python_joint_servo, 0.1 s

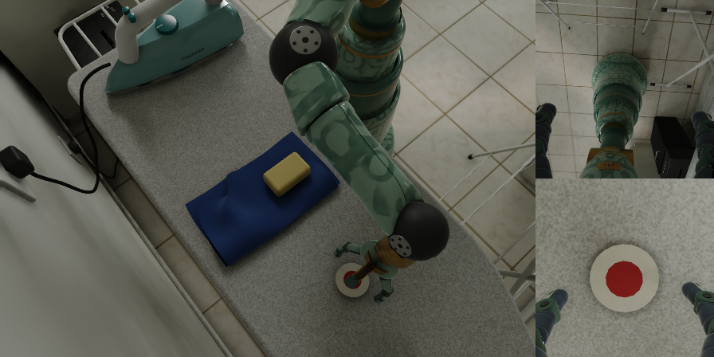R joints 72 67 -72 66 -111 84 -2, 411 -493 915, 0 -25 -97, -100 0 0, 74, tips 0 -43 96, 0 42 97. L joints 108 13 -72 91 -75 110 -7, 357 -25 1144, 0 0 -100, 0 -100 0, 83, tips 0 50 96, 0 -49 97. Torso joints 386. Camera 383 -651 1533, -27 23 -94, 63 77 1
right.servo_j([1.257, 1.177, -1.249, 1.144, -1.946, 1.459, -0.027])
right.gripper.move(0.074)
right.move_thumb(0.000, -0.043, 0.096)
right.move_index(0.000, 0.042, 0.097)
left.servo_j([1.888, 0.227, -1.261, 1.586, -1.311, 1.923, -0.127])
left.gripper.move(0.083)
left.move_thumb(0.000, 0.050, 0.096)
left.move_index(0.000, -0.049, 0.097)
torso.move(0.386)

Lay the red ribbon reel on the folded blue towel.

right.servo_j([1.222, 1.158, -1.256, 1.100, -1.944, 1.408, -0.040])
right.move_index(0.000, 0.043, 0.097)
